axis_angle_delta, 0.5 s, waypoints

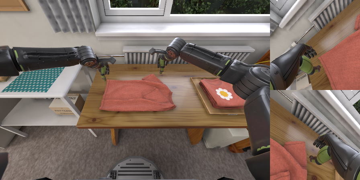R 647 -165 94, 0 1 -100, 100 2 0, 43, tips 15 18 124, 21 75 125, 4 75 125, -12 76 122, -27 78 109. L 589 178 86, 0 0 -100, -100 6 0, 42, tips 15 -18 124, 21 -76 125, 4 -75 125, -12 -76 122, -28 -77 109. Base. Head 0 49. Camera 101 0 511, 66 0 -75, 0 -100 0

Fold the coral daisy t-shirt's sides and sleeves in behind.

right position: 4.2 1.0 -2.2; rotation: -0.24 0.42 -0.87 2.0; gripper: 4.3; thumb: 0.0 0.0 0.0; index: -0.1 0.0 0.0; middle: 0.0 0.0 0.0; ring: 0.0 0.0 0.0; little: 0.0 -0.1 0.0
left position: 3.2 -0.2 -1.8; rotation: 0.10 0.95 0.31 1.5; thumb: 0.0 0.0 0.0; index: 0.0 -0.1 0.0; middle: 0.0 0.0 0.0; ring: 0.0 0.0 -0.1; little: 0.0 0.0 0.0
base: 0.0 0.1 0.0
